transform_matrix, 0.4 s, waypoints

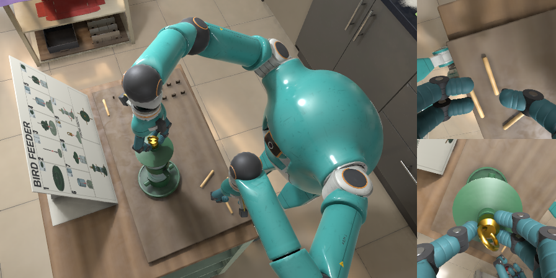R 533 -37 265, 0 0 -100, -85 -53 0, 15, tips 0 -17 145, 12 16 146, -12 15 146. L 360 126 84, 0 0 -100, 95 -30 0, 24, tips 0 21 130, 12 -20 130, -12 -20 131. Base. Camera 597 357 1019, -23 -41 -88, -93 37 7
right matrix: 0.533 -0.846 -0.004 0.533 -0.846 -0.533 0.005 -0.037 -0.006 0.001 -1.000 0.265; gripper: 0.015; thumb: 0.000 -0.017 0.145; index: 0.012 0.016 0.146; middle: -0.012 0.015 0.146
left matrix: 0.301 0.954 -0.003 0.360 0.954 -0.301 0.003 0.126 0.002 -0.004 -1.000 0.084; gripper: 0.024; thumb: 0.000 0.021 0.130; index: 0.012 -0.020 0.130; middle: -0.012 -0.020 0.131
base: 0.000 0.000 0.000

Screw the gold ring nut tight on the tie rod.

right matrix: 0.039 -0.999 -0.002 0.533 -0.999 -0.039 0.006 -0.038 -0.006 0.001 -1.000 0.264; gripper: 0.000; thumb: 0.000 -0.002 0.139; index: 0.012 0.005 0.142; middle: -0.012 0.004 0.142
left matrix: 0.301 0.954 -0.003 0.360 0.954 -0.301 0.003 0.126 0.002 -0.003 -1.000 0.085; middle: -0.012 -0.020 0.130
